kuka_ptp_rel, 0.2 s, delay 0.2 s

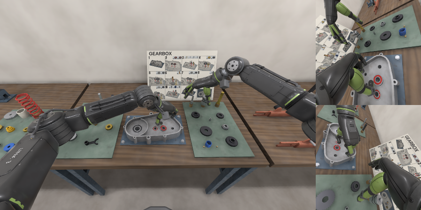R joints 82 44 -77 75 102 -64 -34, 585 -197 122, 0 0 -100, 49 87 0, 96, tips 15 -12 123, 21 106 124, 4 106 125, -13 107 122, -28 104 102. L joints 71 20 -77 91 63 -61 16, 506 -45 50, -1 1 -100, -58 81 2, 34, tips 15 -13 109, 16 -80 110, 6 -43 75, -10 -40 66, -22 -39 59. Torso joints 329. Base. Head 0 43. Camera 106 -1 535, 73 0 -68, 0 -100 0

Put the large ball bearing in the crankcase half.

R: PTP_REL {A1 -0.02, A2 -0.01, A3 0.01, A4 -0.08, A5 0.03, A6 -0.01, A7 -0.07}
L: PTP_REL {A1 0.38, A2 0.76, A3 0.42, A4 1.17, A5 0.44, A6 -0.71, A7 0.26}
